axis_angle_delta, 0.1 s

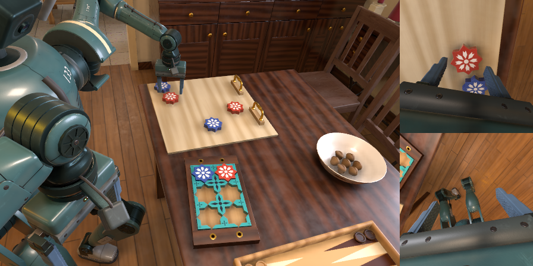R 310 -202 290, 0 0 -100, -18 -98 0, 110. L 199 513 58, 0 0 -100, -97 -23 0, 72. Base. Camera 495 -372 701, -13 72 -68, 97 25 8

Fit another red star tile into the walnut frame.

right position: 0.0 0.0 0.0
left position: 0.0 0.0 -1.6; gripper: 7.3
base: 0.0 0.0 0.0
